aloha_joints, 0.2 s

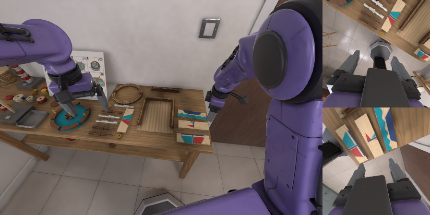R joints 157 -13 -21 117 42 -56 -75, 436 -331 135, 0 -1 -100, 83 -56 0, 71. L joints 169 11 21 104 9 -83 49, 447 160 276, 0 0 -100, 0 -100 0, 94. Torso joints 680. Base. Camera 126 -17 593, 65 -15 -75, -22 -98 0
[2.958, 0.185, 0.375, 1.822, 0.163, -1.449, 0.850, 1.00, 2.736, -0.232, -0.374, 2.041, 0.728, -0.984, -1.304, 0.76, 0.680, 0.000, 0.000, 0.000]

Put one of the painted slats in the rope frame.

[2.958, 0.185, 0.376, 1.821, 0.164, -1.451, 0.851, 1.00, 2.683, -0.209, -0.245, 2.041, 0.673, -0.861, -1.388, 0.72, 0.679, 0.000, 0.000, 0.000]
